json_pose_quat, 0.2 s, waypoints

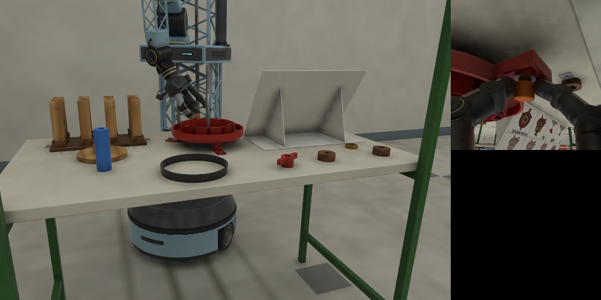R 363 289 814, -6 54 -84, -99 -15 -2, 20, tips 0 -24 176, 30 102 172, 0 19 177, -30 102 173. Base. Camera 1555 971 1063, -87 -40 -28, -42 91 2
{"arm": {"position": [0.363, 0.289, 0.814], "rotation": [0.194, -0.729, 0.623, 0.207], "gripper": 0.020, "thumb": [0.000, -0.024, 0.176], "index": [0.030, 0.102, 0.172], "middle": [0.000, 0.019, 0.177], "ring": [-0.030, 0.102, 0.173]}, "base": [0.000, 0.000, 0.000]}

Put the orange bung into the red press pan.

{"arm": {"position": [0.364, 0.289, 0.813], "rotation": [0.193, -0.729, 0.623, 0.207], "gripper": 0.004, "thumb": [0.000, -0.019, 0.174], "index": [0.030, 0.097, 0.175], "middle": [0.000, 0.011, 0.174], "ring": [-0.030, 0.098, 0.175]}}
